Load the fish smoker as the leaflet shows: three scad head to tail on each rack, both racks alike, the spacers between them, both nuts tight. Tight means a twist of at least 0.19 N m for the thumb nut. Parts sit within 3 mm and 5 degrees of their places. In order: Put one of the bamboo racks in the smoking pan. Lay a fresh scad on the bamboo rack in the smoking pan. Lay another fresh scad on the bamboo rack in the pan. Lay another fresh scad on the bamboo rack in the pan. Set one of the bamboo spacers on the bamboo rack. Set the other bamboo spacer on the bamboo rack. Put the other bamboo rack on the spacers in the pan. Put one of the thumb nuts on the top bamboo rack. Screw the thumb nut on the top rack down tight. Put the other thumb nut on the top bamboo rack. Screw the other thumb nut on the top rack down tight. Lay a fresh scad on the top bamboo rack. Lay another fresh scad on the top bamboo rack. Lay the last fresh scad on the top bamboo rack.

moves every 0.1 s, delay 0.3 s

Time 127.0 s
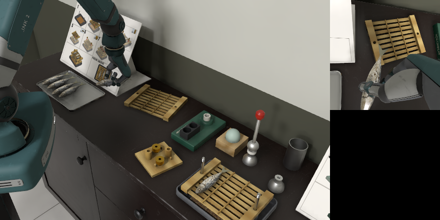C537 R452657499440580502580560498000t550533622i520548621m505540564e432535440

R517497484499517500500
R517497484499517500500
R518496485500516500500
R518496485500516500500
R518497485499517500500
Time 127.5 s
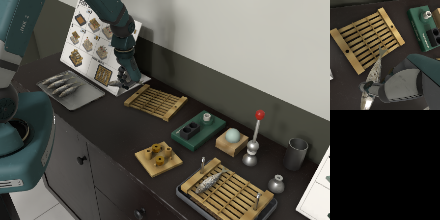C537 R462655492443580520574560472000t550533622i520548621m505540564e435532434

R518498485499517500500
R518498485499517500500
R518497485499517500500
R518497486499517500500
R519498487499518500500
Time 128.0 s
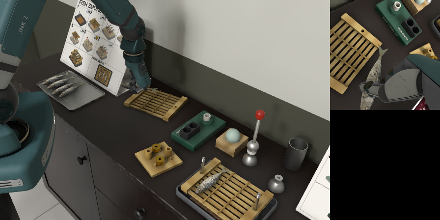C537 R473653485452580537561560449000t550533622i520548621m505540564e438531429

R520498487499518500500
R521497486500517500500
R521497487500517500500
R521497487499518500500
R520498486499518500500
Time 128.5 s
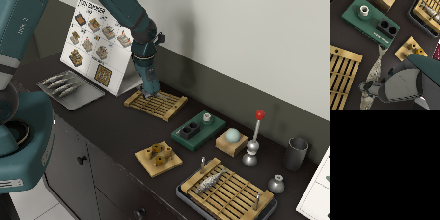C537 R484652478467580550541560431000t550533622i520548621m505540564e441530425

R519498485499517500500
R518498483499517500500
R517499481499517500500
R516500480499517501500
R515500479499517501500
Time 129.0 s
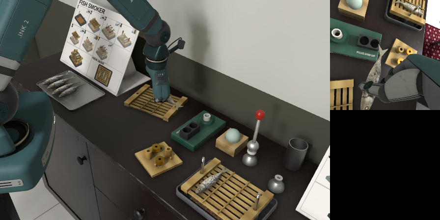C537 R496651470485581557515559421000t550533622i520548621m505540564e445531422

R515500479499517501500
R515499479499517501500
R515499480499517500500
R515500480499517500500
R516500480499517501500
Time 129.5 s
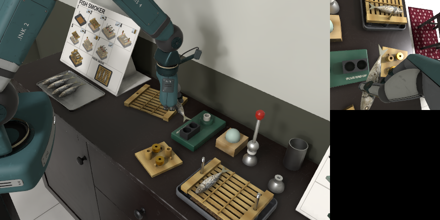C537 R506651458503582557487557419000t550534622i520548621m505540564e449531418

R518500480499517501500
R518499479499517501500
R518498479499516501500
R517499479499516501500
R516500479499516501500
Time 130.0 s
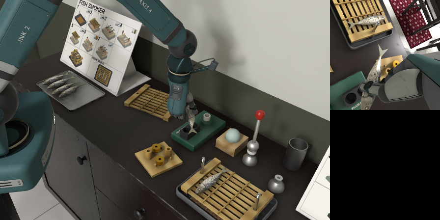C537 R516651447520583552461555426000t550534622i520548621m505540564e453533414

R516499479499516500500
R516499478499515500500
R515499475499514501500
R515500474499513501500
R514500474499512501500
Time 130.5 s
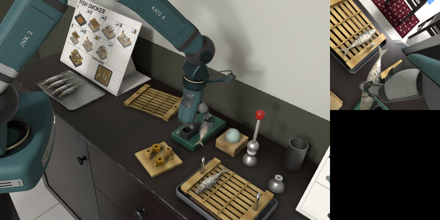C537 R526650434533585541440553440000t550534622i520548621m505540564e458535409

R513500474499512501500
R513501474499512501500
R514503475499511501500
R514503475499511501500
R512504476499510501500
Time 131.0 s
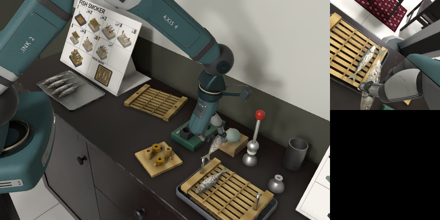C537 R534650419540586530426550456000t550534622i520548621m505540564e463538404

R510508479499508501500
R508513483499507501500
R506519490
R503524495500502500500
R501525498
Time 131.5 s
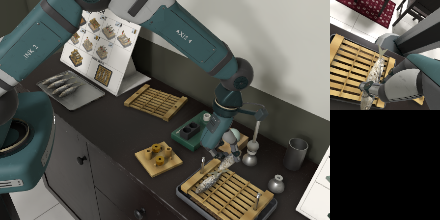C537 R541653405543588521418548469000t550534622i520548621m505540564e469543399

R500525500
R500524501
R500522501
R500513500
R499504500
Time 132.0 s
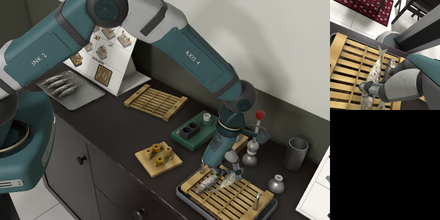C537 R543667403543588520417547472000t550534622i520548621m505540564e475551398

hold
hold
R500502500500499500500
R500503500500498500500
R499503499500497500500
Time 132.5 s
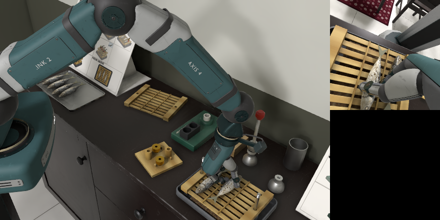C537 R543671403543588520417547472000t550534622i520548621m505540564e477553399

R498504499501497500500
R498504500500497500500
R499503501500498500500
R500502500500499500500
R500501500
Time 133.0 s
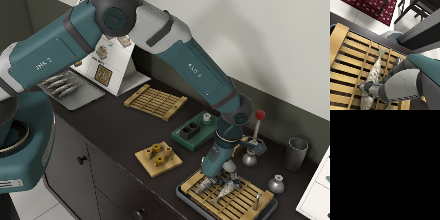C537 R542673403542588522418548468000t550534622i520548621m505540564e477553398

R500501500
hold
Rt506496498i500501500
Rt506498497i500501500
Rt506499496i500501500
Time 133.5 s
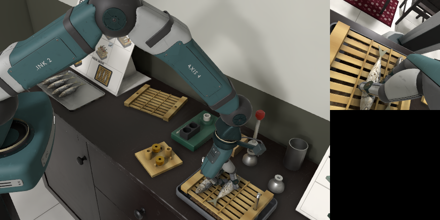C537 R542673403542588523419548467000t550533622i520547620m505540564e477553398

Rt505498497i500500501
Rt502493499i500499500
Rt500492501
hold
hold
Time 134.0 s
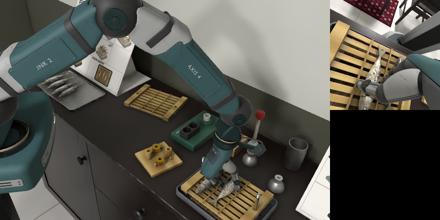C537 R542674403542588523418548467000t558531618i520547621m505540564e477553398

hold
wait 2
R499498500
R499495501
R499492501t497501501
R499489500t496502501
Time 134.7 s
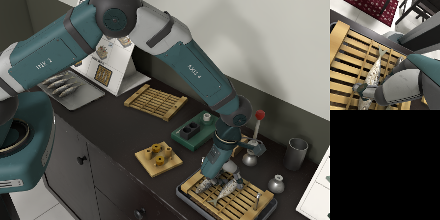C537 R542674403542588523418548467005t557524619i520547620m505540564e477553398

R499484500500498499500t495502501
R499479499501497499500t496502501
R498477499501497499500
R498477500501495498500
R496478504502489498500t499501500
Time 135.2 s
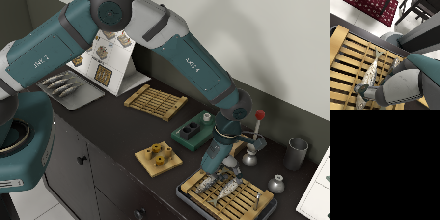C537 R541667404542587524420549466003t553525620i520547620m505540564e473548398

R495481508502483498500
R494487510502479499500
R493491512502477499500
R493493512502476499500
R494493512502475499500
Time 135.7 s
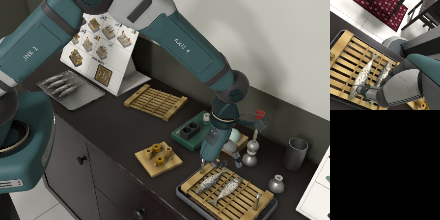C537 R539655406539585535430553452002t550527621i520547620m505540564e467540398

R493492513502475498500
R493492513502474498500
R493492514502473499500
R492493515502473499500
R492493517502473499500
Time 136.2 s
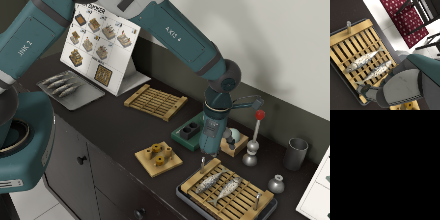C537 R535651414520582554461557428002t550527620i520547620m505540564e462536400

R491494520502473499500
R488497523501472499500
R487499524501471499500
R486500524501471499500
R486500525501471499500
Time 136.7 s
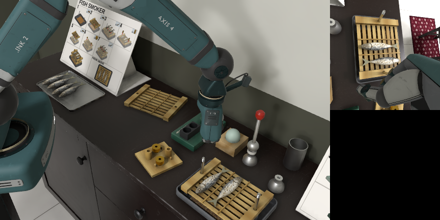C537 R528648424491580559503560420002t550527620i520547620m505540564e459534403

R485500526501471500500
R484500526501470500500
R484500527501470499500
R484501528501470499500
R484501528501469499500
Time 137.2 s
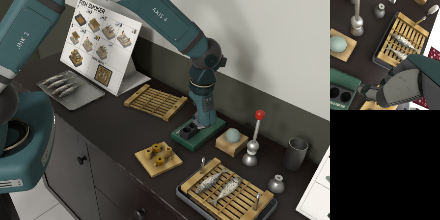C537 R519648438461579547546561435002t550527620i520547620m505540564e456533409

R485500528501469500500
R484500529501469500500
R483500530501469499500
R482500529501469499500
R481500528501469499500
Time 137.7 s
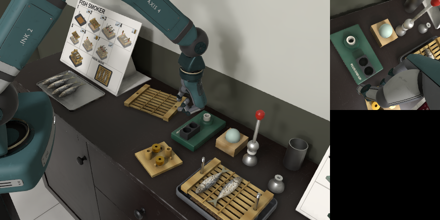C537 R509648453442579519574561474002t550527620i520547620m505540564e454534417

R479501526500469500500
R476502525500468500500
R474502524500468500500
R473501523500469500500
R473501522500469500500
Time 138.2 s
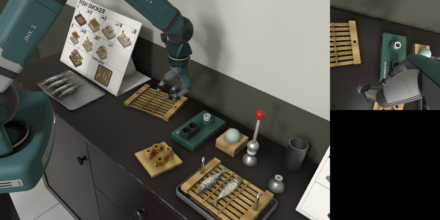C537 R498648467442580483576561522002t550527620i520547620m505540564e450535425

R473501523500468500500
R472501523500468500500
R471502522500469500500
R470503521500468500500
R471503521500469500500
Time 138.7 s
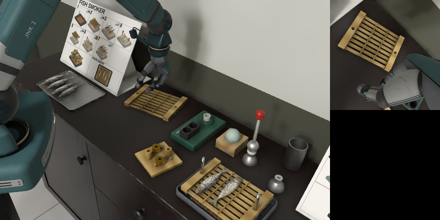C537 R484649478463580452550561562002t550527620i520547620m505540564e443535433

R470502521500469500500
R470501521500469500500
R471501520500469500500
R471501519500469500500
R471502519500469500500
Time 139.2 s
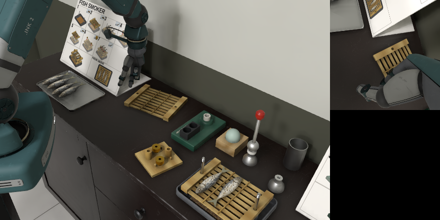C537 R468650489497580440505560580002t550527620i520547620m505540564e435536440

R471503518500469500500
R472505515500470500500
R472505513500470500500
R471505512500470500500
R471505511500470500500
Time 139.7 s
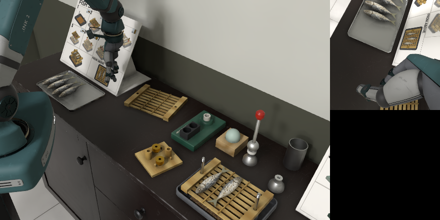C537 R453652500532580448459560568002t550527620i520547620m505540564e426537445

R472506512500470500500
R473506512500471500500
R473506511500472500500
R473505511500471500500
R473505511500471500500
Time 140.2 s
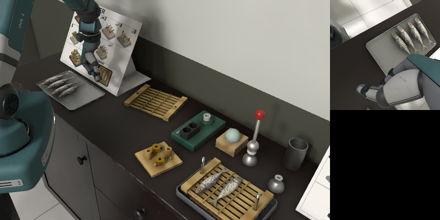C537 R438655508555580474428560534002t550527620i520547620m505540564e418538449

R473504511500472500500
R474504512500473500500
R475505512500473500500
R476507512500474500500
R476508512501476500500
